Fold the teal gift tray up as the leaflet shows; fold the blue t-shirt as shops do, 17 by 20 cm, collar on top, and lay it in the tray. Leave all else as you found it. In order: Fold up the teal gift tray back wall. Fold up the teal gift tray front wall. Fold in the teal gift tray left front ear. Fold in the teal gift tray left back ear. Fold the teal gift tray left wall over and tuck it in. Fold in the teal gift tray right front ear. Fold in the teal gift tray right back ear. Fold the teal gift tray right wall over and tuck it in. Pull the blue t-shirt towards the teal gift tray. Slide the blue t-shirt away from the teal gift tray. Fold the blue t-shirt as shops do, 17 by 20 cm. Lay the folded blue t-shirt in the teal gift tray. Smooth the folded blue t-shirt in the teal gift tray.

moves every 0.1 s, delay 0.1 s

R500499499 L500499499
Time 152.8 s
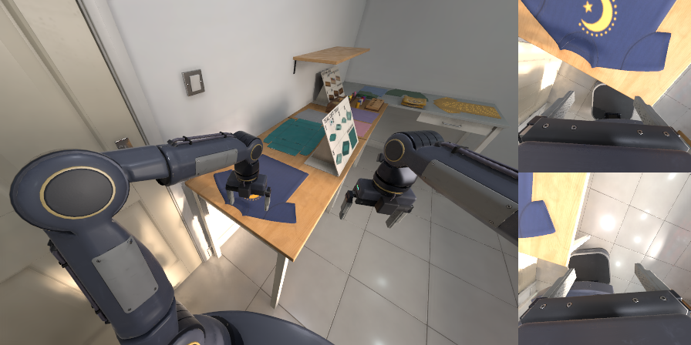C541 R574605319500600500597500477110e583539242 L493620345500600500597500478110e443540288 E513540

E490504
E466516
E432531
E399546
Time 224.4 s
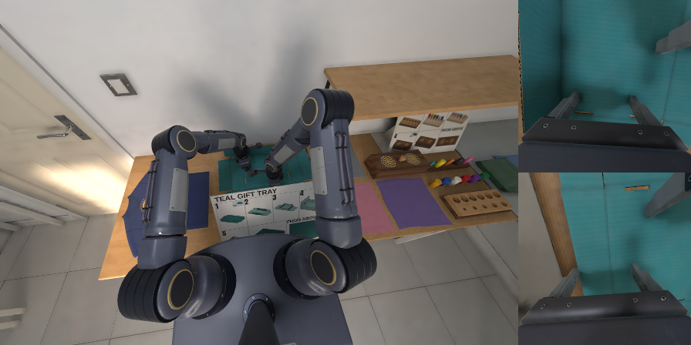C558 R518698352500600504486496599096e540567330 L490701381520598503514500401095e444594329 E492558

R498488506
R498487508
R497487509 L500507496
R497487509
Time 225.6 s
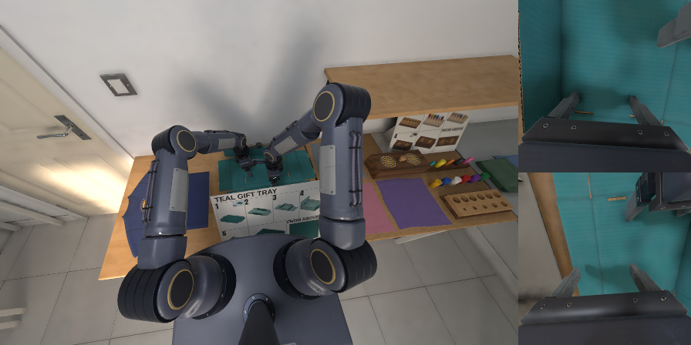C558 R516689357499600504486496599088e546563328 L490701381521598503515500401095e444594329 E492558

R499499500500500500497
hold
R500500499500500500497
hold
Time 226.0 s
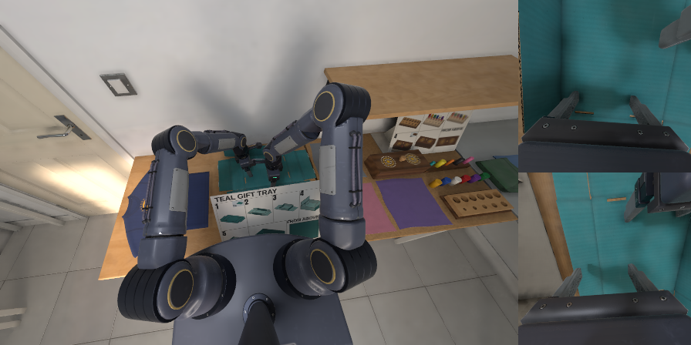C558 R516689357499600504486496599082e546563328 L490701381521598503515500401095e444594329 E492558

R500499499500500500497
R500499499
R500499499500500500497
hold
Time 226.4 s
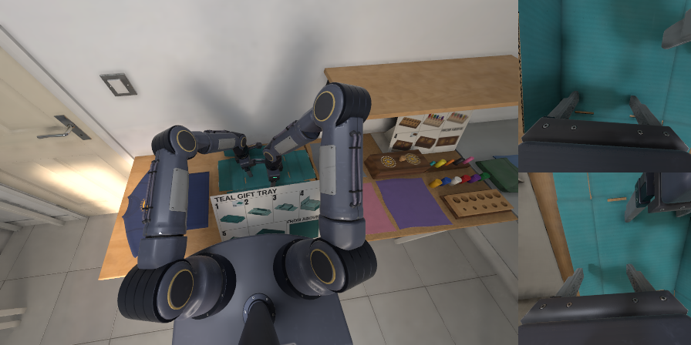C558 R516689357499600504486496599076e546563328 L490701381521598503515500401095e444594329 E492558

R500500499500500500497
hold
R500500499501500500506 L500507496500502500494
R502501497
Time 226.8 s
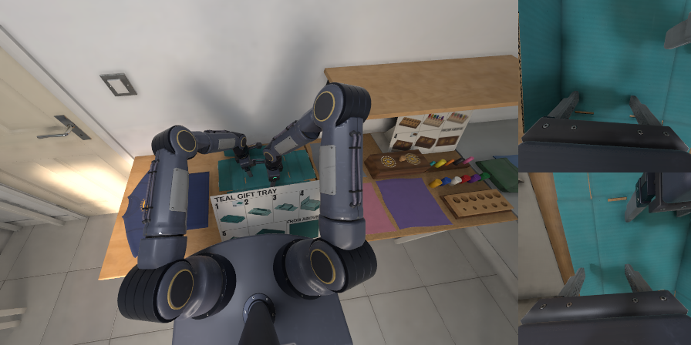C558 R516689357499600504487495599073e545563328 L490701381521598503515500401095e444594329 E492558

R504502494500500500516 L500507496500501500488
R506504492
R505504492500500500517 L500507496500501501481
R505504492
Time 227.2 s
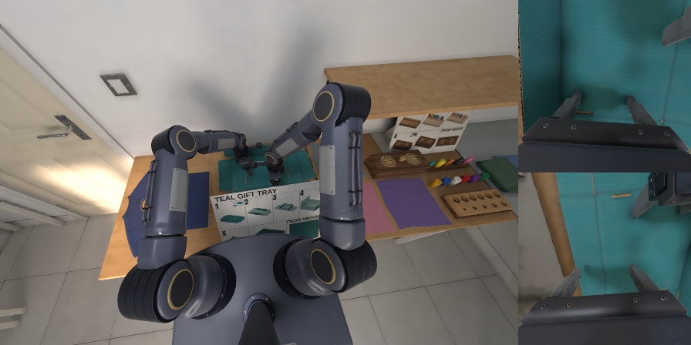C558 R518691354499600505486495599100e545563328 L490701381520598503514500401078e444593329 E492558

R505504492 L500507497500501500500
R505509491
R504516490
R502517493
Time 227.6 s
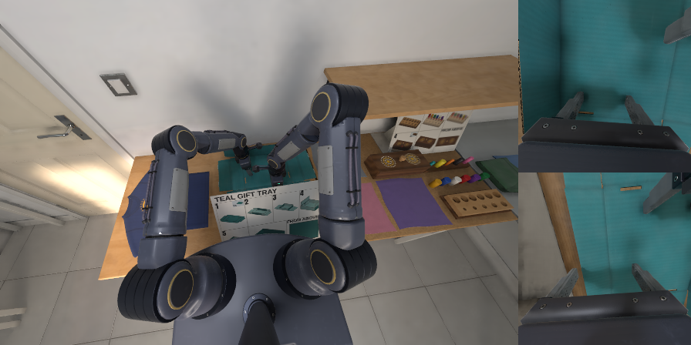C558 R520695351499600505486495599100e543564329 L490701381521598503514500401078e444593329 E492558

R500514497
R500510500
R500509501
R500506503
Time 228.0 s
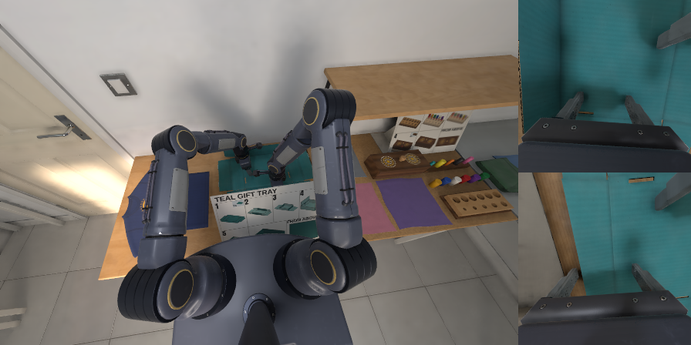C558 R520700351499600505486495599100e541568331 L490701380521598503514500401077e444593329 E492558

R499502505
R499497505
R500493504
R500491503
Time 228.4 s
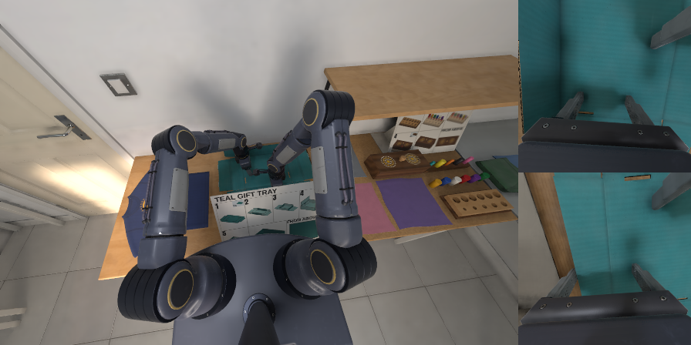C558 R520700353499600504486495599100e542568331 L490701380521598503514500401077e444593329 E492558

R500489504
R499488505
R498488506
R497488508
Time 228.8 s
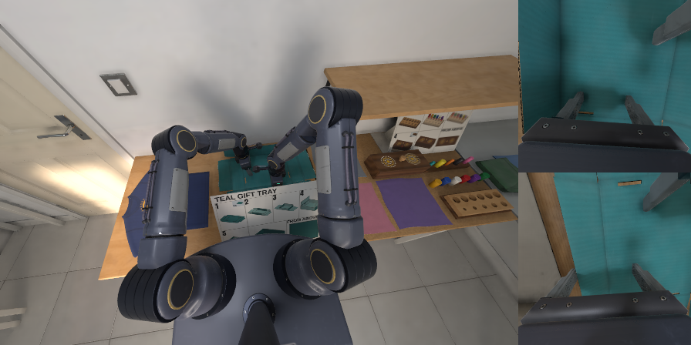C558 R520696354500600504486496599101e545566330 L490701381521598503514500401077e444593329 E492558

R496488510
R496488513
R496488515
R495490518
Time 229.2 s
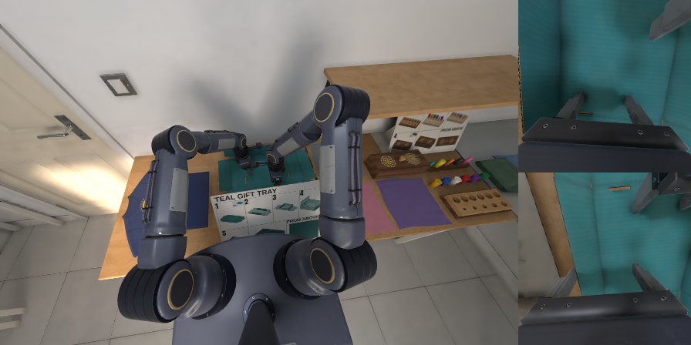C558 R519691359500600504486496599101e547565329 L490701381520598503514500401076e444594329 E492558

R495492520
R495494522
R496497521
R496500519
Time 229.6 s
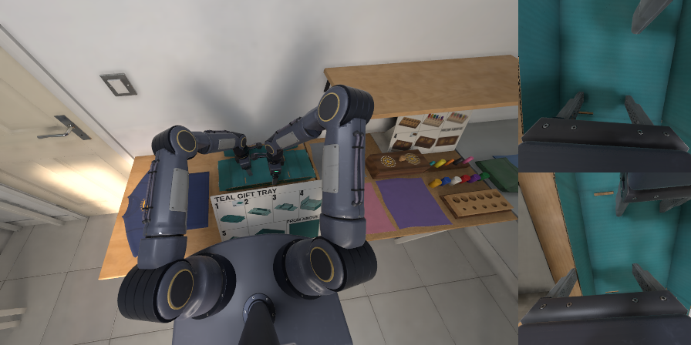C558 R518688366500600503486497599101e550566330 L490701381521598503514500401076e444594329 E492558

R496502517
R496503517
R497505516
R497508515
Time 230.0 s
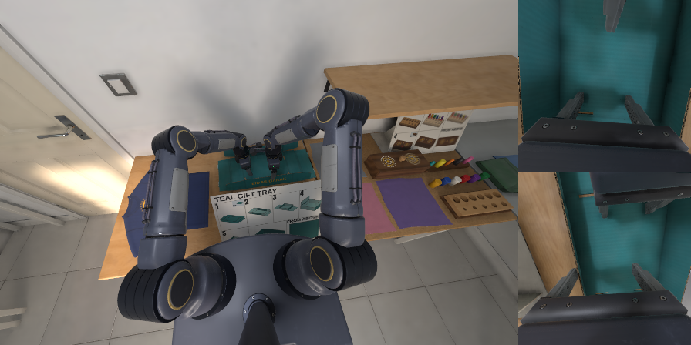C558 R517690373500600503486497599101e550570333 L490701381521598503514500401076e444594329 E492558

R497511513
R498512512
R498512510
R499510508
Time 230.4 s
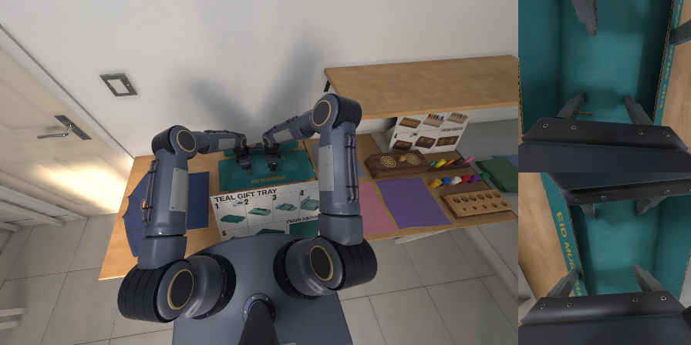C558 R516693377500600503486497599101e549575335 L490701381521598503514500401076e444594329 E492558

R499511508
R499512508
R499512508
R500511507
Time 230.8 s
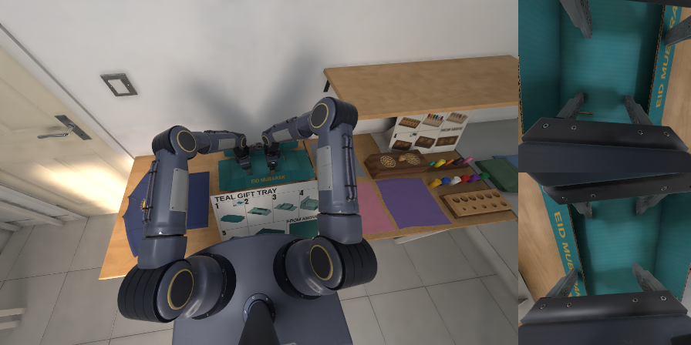C558 R516695379500600500486500599103e549578337 L490701381521598503514500401076e444594330 E492558

hold
hold
hold
hold
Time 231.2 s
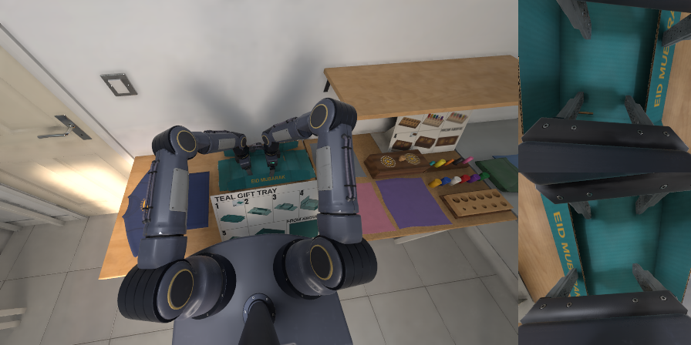C558 R516695379500600500486500599102e549579337 L490701381521598503514500401076e444594329 E492558

hold
hold
hold
hold
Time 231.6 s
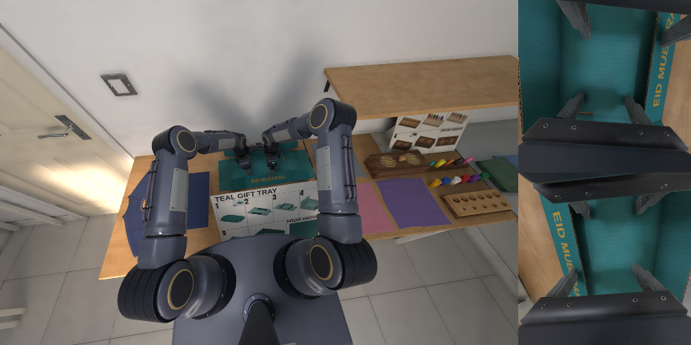C558 R516695379500600501486499599102e549579337 L490701381521598503514500401076e444594329 E492558

R501500501
R502493496
R503488491
R503487487
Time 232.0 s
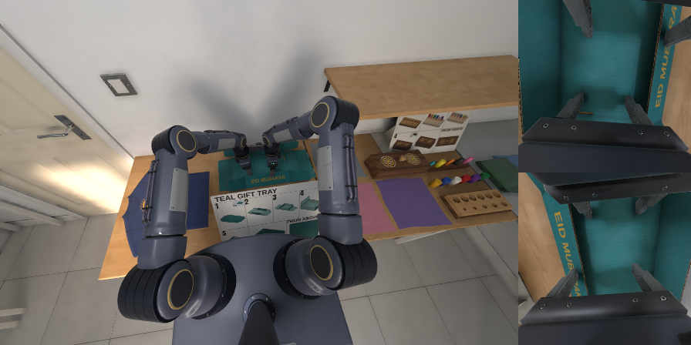C558 R516693377499600503487497599100e549575335 L490701381521598503514500401076e444593329 E492558

R503488483
R503490482
R503493481
R502495481
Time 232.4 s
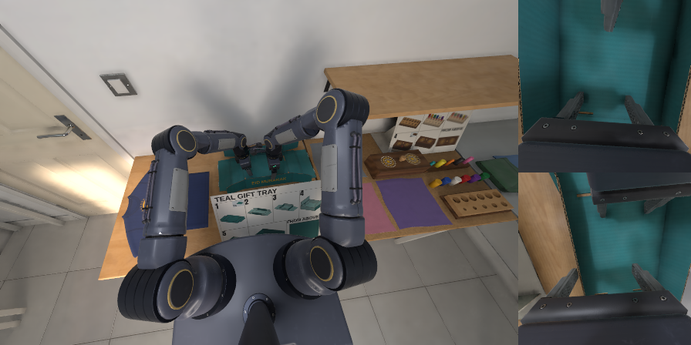C558 R518689370499600505486495599100e550568331 L490701381521598503514500401076e444593329 E492558

R501494481
R501490483
R500485492
R500483503499500501500
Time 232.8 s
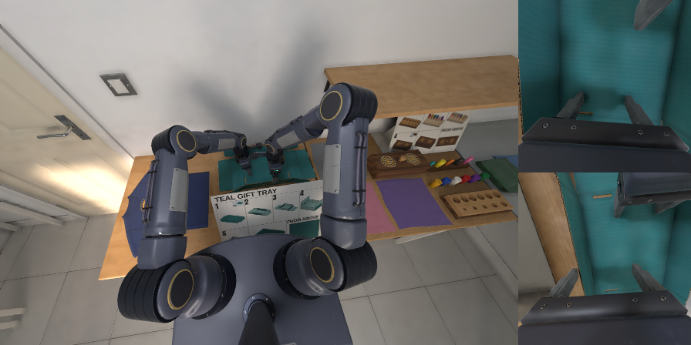C558 R518685364499600505486495599100e550563328 L490701381521598503514500401076e444593329 E492558

R504490517498500505500
R509499526496500510500
R512505530495500514500
R510508529495499514500
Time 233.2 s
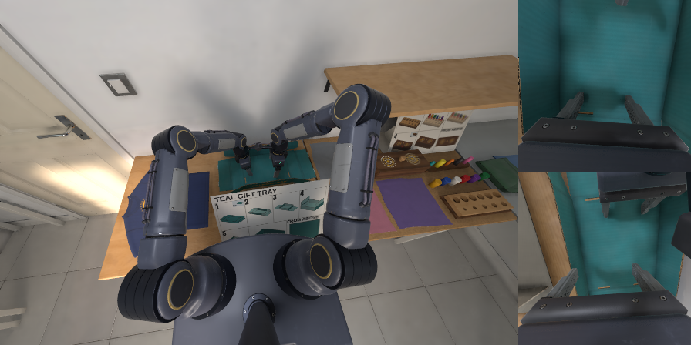C558 R521683373487599500487498599100e563569330 L490701380521598503514500401076e444593329 E492558

R505513520497499509500
R501519510
R500522504
R502523504
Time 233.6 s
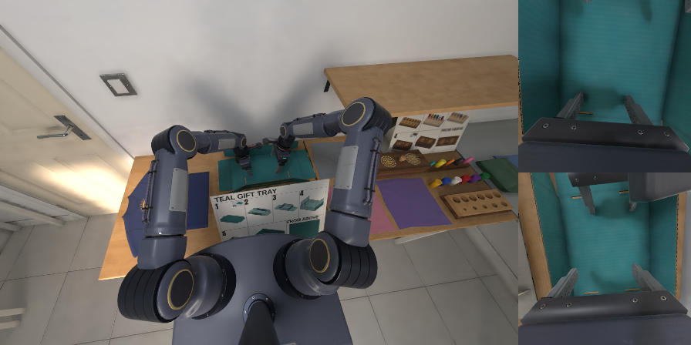C558 R523690379479598497486500599100e568579334 L490701380520598503514500401076e444593329 E492558

R502522504
R502520504
R501514502
R500508500
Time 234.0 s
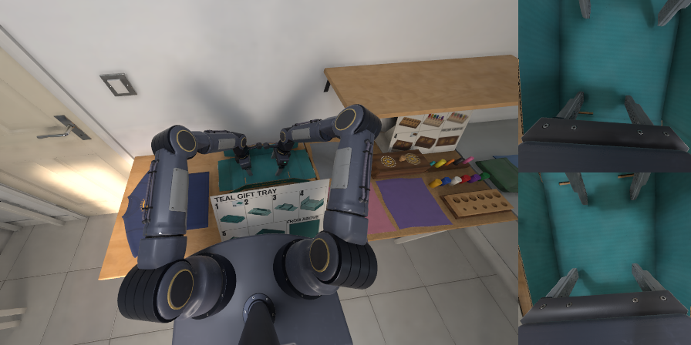C558 R523699381479598497486500599100e567586337 L490701380520598503514500401076e444593329 E492558

R500506500
R500506500
R500506500
R499505499
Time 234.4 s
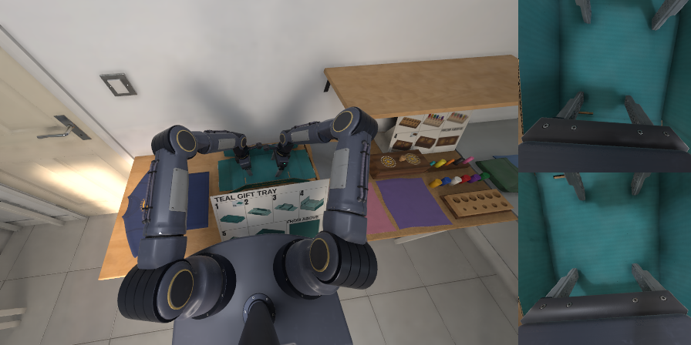C558 R523701381479598497486500599100e567587338 L490701381520598503514500401076e444593329 E492558

hold
hold
L499493496499499500488
L499479494498498500476
L499466495498497500500
